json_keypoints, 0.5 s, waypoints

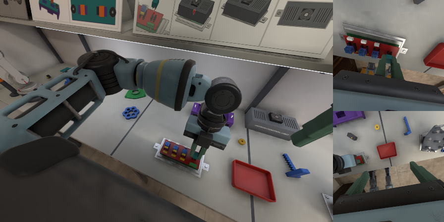R 383 -200 259, 0 0 -100, 0 -100 0, 110. L 378 -6 64, -32 1 -95, -1 -100 -1, 14. Base. Head 23 49. Camera 216 30 425, 61 26 -75, 39 -92 0
{"right": {"points": [382.5, -200.3, 378.7, 382.6, -135.3, 258.7, 382.5, -265.3, 258.7]}, "left": {"points": [416.2, -8.0, 177.4, 377.5, -23.1, 63.5, 377.9, 10.6, 63.9]}, "base": [0.0, 0.0, 0.000], "head": [0.398, 0.848]}

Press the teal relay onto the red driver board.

{"right": {"points": [383.0, -200.4, 378.4, 383.0, -135.4, 258.4, 382.9, -265.4, 258.4]}, "left": {"points": [416.1, -8.1, 170.2, 377.6, -19.7, 56.3, 377.9, 7.1, 56.6]}}
